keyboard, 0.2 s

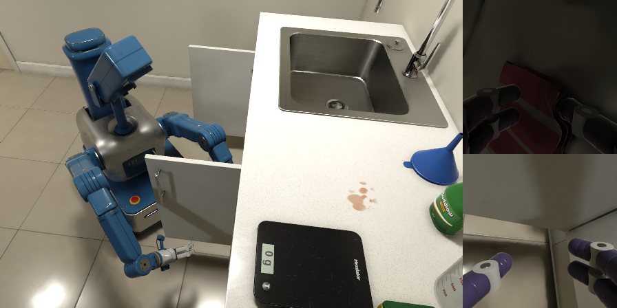R -142 1200 533, 57 62 54, 79 -60 -14, 50, tips 0 -34 146, 12 33 146, -12 33 147. L 261 1315 748, 78 62 3, -55 72 -41, 35, tips 0 27 146, 12 -25 147, -12 -26 146. Camera 1526, 3 75 66, 100 -4 0

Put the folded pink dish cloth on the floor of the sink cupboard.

L> a12 r3 s2 e1
